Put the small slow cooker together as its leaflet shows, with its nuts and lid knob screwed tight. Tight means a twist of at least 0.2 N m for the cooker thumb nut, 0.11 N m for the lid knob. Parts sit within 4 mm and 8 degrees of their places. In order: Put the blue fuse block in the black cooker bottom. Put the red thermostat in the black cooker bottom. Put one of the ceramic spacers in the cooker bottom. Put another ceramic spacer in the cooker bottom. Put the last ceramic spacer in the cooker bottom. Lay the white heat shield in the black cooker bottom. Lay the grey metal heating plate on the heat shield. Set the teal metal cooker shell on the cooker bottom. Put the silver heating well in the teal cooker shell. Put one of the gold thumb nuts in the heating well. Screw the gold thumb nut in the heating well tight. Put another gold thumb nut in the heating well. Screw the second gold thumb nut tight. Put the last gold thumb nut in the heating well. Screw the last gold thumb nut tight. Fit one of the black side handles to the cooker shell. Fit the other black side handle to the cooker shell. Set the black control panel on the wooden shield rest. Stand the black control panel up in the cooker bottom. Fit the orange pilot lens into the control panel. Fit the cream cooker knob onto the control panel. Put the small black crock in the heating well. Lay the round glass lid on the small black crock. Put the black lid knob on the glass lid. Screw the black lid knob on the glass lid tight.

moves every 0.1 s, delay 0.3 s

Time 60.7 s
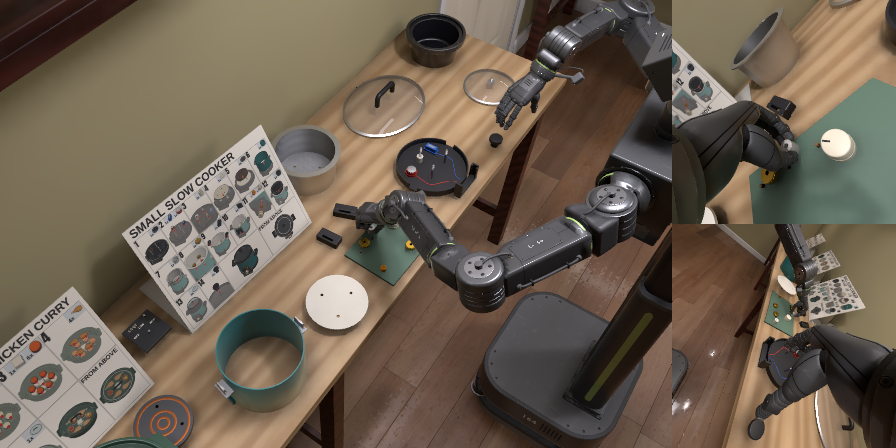C553 R607802560500600500417500444081t513490603i518589604m503590605r489590602l476588586e682770621 L513845506500600500580500439012t513473604i520449605m505447605r492466555l482467550e562782425

Lr500500498
Li499506498r500500498l500500498
hold
Lr500500498l500499498
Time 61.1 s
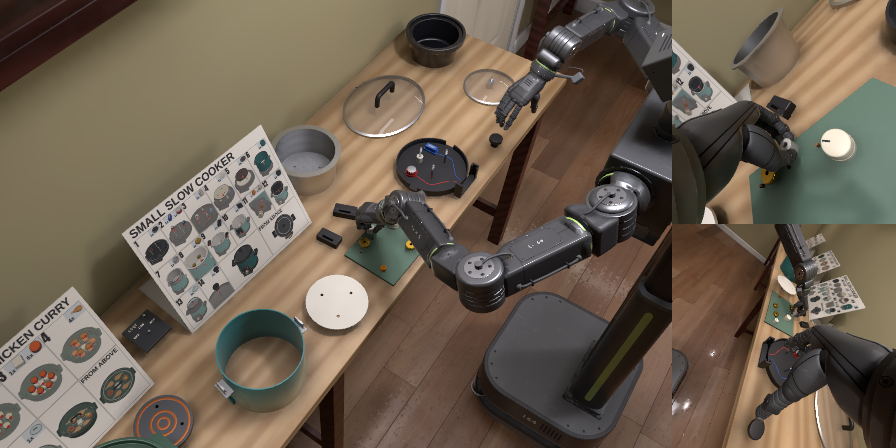C553 R607802560500600500417500444081t513490603i518589604m503590605r489590602l476588586e682770621 L513845506500600500580500439011t513471604i520448605m505447605r492466552l482467547e562782425

L502497500
L504486503500502500500
L509475508500505500500t500490497r500499498l500499498
L521470521500512500500
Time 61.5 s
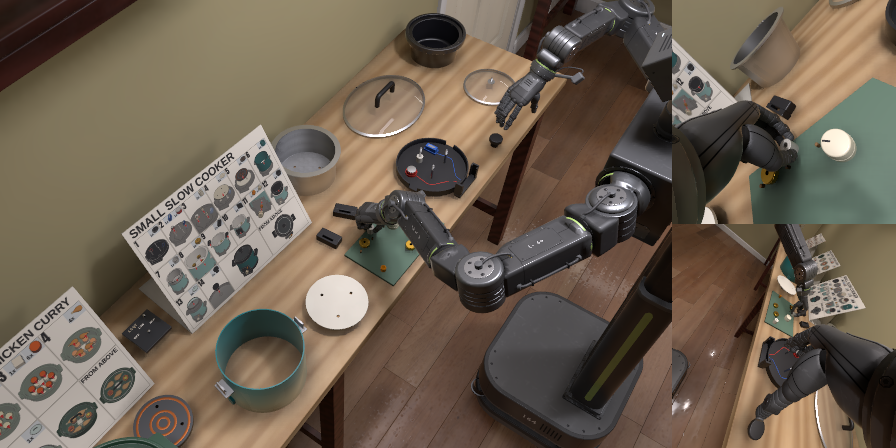C553 R607802560500600500417500444081t513490603i518589604m503590605r489590602l476588586e682770621 L513845506500600500580500439011t513472604i520449605m505447605r492467550l482466545e562782425

L534472534500518500500
L545476545500523500500e491494518
L550480551500524500500r500499500e489495524
L552481552500525500500
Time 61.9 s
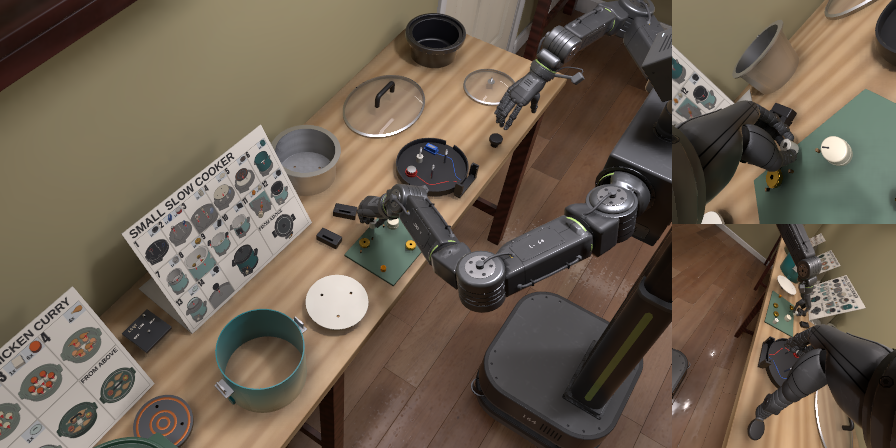C553 R607802560500600500417500444081t513490603i518589604m503590605r489590602l476588586e682770621 L516839510500600500575500434011t512472604i520449605m504447605r492466548l482465543e562780426

L552481553501525500500
L552480552501525500500
L552480552501524500500t502491497r499499499
L551482551500524500500e490496542
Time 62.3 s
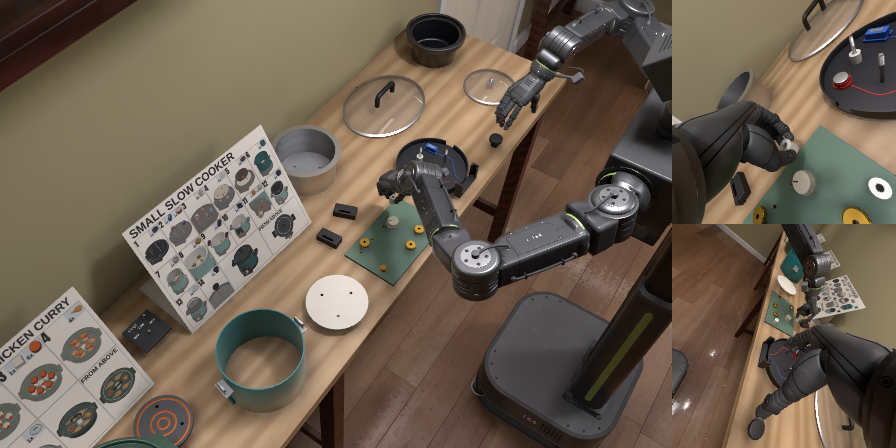C553 R607802560500600500417500444081t513490603i518589604m503590605r489590602l476588586e682770621 L531832525499600500555500417011t512472604i520449605m504447605r492465547l482465543e558779434

L548486548500524500500e491494544
L538497537500520499500e494498535
L525508524500514499500e497504524
L513510512500508499500e499506513
